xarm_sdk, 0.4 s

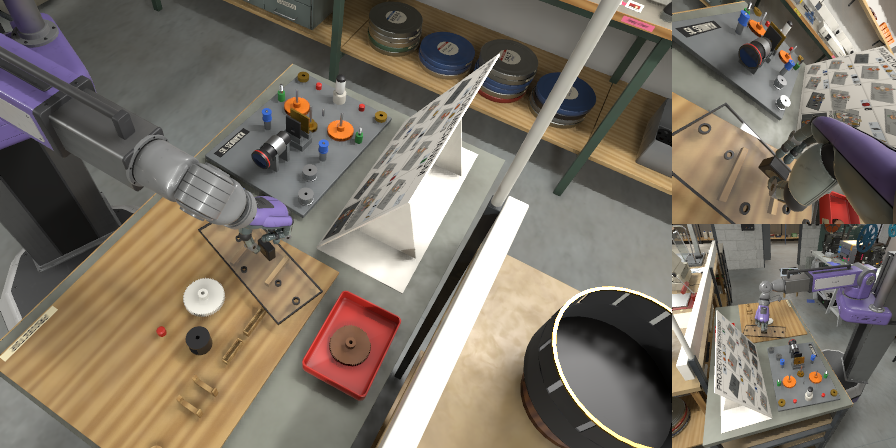R 601 328 67, 15 -10 -98, -14 98 -12, 26, tips 15 27 122, 23 68 123, 7 68 123, -8 31 77, -18 31 68. Base. Camera 1033 111 842, -42 37 -83, 59 80 6
arm.set_servo_cartesian([601.3, 327.8, 66.7, -172.9, 7.5, -170.8])
arm.set_gripper_position(238)
arm.move_thumb(15.3, 26.6, 121.8)
arm.move_index(23.2, 67.5, 122.6)
arm.move_middle(6.6, 67.8, 123.1)
arm.move_ring(-8.2, 30.7, 76.6)
arm.move_little(-18.0, 30.8, 68.5)
base.move(0.0, 0.0, 0.0)

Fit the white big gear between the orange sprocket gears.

arm.set_servo_cartesian([603.6, 266.3, 100.6, -176.1, 4.2, -180.4])
arm.set_gripper_position(271)
arm.move_thumb(15.3, 24.6, 121.8)
arm.move_index(24.2, 69.6, 122.6)
arm.move_middle(6.6, 69.8, 123.1)
arm.move_ring(-8.7, 31.1, 77.6)
arm.move_little(-18.0, 31.8, 70.2)
base.move(0.0, 0.1, 0.0)
